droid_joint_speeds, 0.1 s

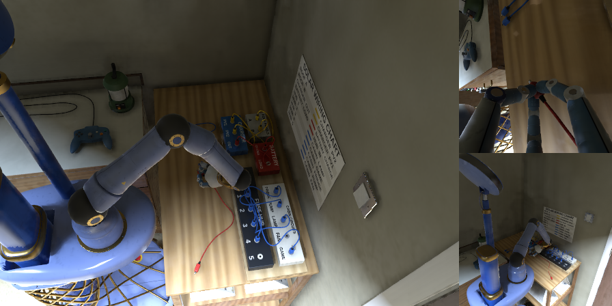R joints -24 52 -20 100 -123 -75 -160, 412 218 841, -46 57 -68, 42 -53 -73, 5, tips 0 -7 142, 11 3 144, -12 4 144. Torso joints 528. Base. Camera 350 -536 2098, 12 55 -83, 99 -15 4

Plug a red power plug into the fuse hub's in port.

[-0.04, -0.05, -0.04, -0.03, -0.05, -0.02, 0.11, 1.00, 0.000, 0.000, 0.000, 0.000, 0.000, 0.000, 0.000, 0.000, 0.000, 0.001, 0.000, 0.000, 0.00]
